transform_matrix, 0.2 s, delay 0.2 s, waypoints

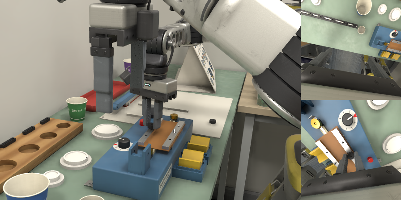R 365 35 917, 0 0 -100, 95 -31 0, 21. L 302 393 1113, 0 0 -100, 0 -100 0, 110. Base. Camera 122 837 1261, 28 -90 -32, -95 -31 4
right matrix: 0.308 0.951 -0.004 0.365 0.951 -0.308 -0.001 0.035 -0.002 -0.004 -1.000 0.917; gripper: 0.021
left matrix: 1.000 0.001 0.000 0.302 0.001 -1.000 -0.001 0.393 0.000 0.001 -1.000 1.113; gripper: 0.110
base: 0.000 0.000 0.000

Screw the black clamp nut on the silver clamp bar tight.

right matrix: 0.931 0.366 0.003 0.367 0.366 -0.931 -0.001 0.036 0.003 0.002 -1.000 0.917; gripper: 0.019
